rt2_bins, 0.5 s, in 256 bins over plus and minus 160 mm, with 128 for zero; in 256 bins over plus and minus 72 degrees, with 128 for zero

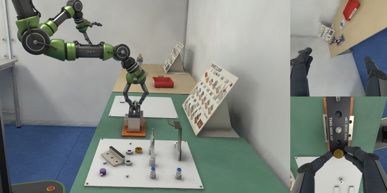R 583 -220 911, 0 -1 -100, -98 18 0, 30, tips 0 -24 145, 12 23 146, -12 23 146. L 469 490 1169, 71 50 -50, -41 -28 -87, 126, tips 0 75 145, 12 -74 147, -12 -74 147. Base. Camera 297 -1366 1282, 27 92 -28, 96 -27 4

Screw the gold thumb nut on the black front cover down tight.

0 128 129 128 128 128 127 212 128 132 128 128 124 128 128 124 128 128 128 128 128 128 128 0 128 128 128 128 128 128 128 128 128 128 128 128
